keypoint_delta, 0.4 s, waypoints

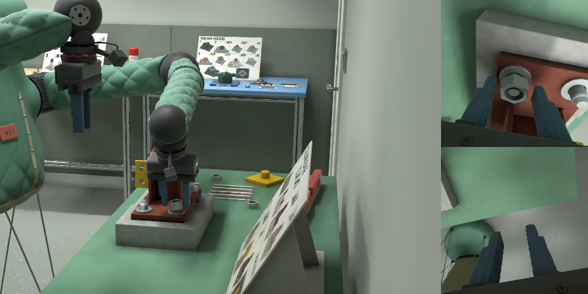R -263 266 1222, 0 100 0, -15 0 -99, 28. L -97 498 1452, 6 95 30, -98 0 19, 43. Camera 602, 0 24 97, 100 -2 0

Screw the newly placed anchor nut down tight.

R500500500 L518500501468499470465499528
